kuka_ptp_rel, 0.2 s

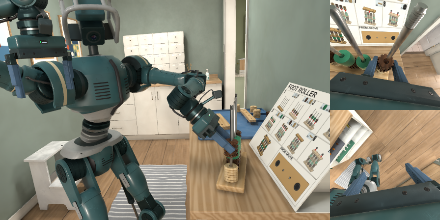R joints 17 119 19 123 -45 102 -141, 259 -326 345, 0 0 -100, 0 -100 0, 110. L joints 82 8 -89 84 -145 89 90, 598 6 133, 71 18 -68, 24 -97 0, 41. Torso joints 406. Base. Camera 807 -593 408, -57 78 -25, 81 58 -7

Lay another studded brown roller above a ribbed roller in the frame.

L: PTP_REL {A1 -1.56, A2 -0.39, A3 -1.09, A4 -1.01, A5 -1.42, A6 -1.36, A7 0.87}
L: GRIP(30.7)
